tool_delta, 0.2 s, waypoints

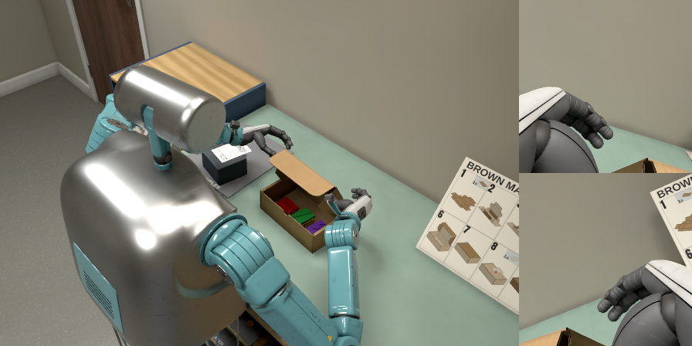R 230 963 968, -29 42 86, 95 0 33, 50, tips 15 14 125, 21 79 125, 4 80 125. L 68 962 1166, 78 42 -47, -51 0 -86, 50, tips 15 -14 124, 21 -79 125, 4 -79 125. Base. Camera 1146, 0 67 74, 100 0 0

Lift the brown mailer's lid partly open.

R497502494500500500501t500500500i500500500m500500500 L497498494500500500514t500511501i500492500m500492500 B500500500
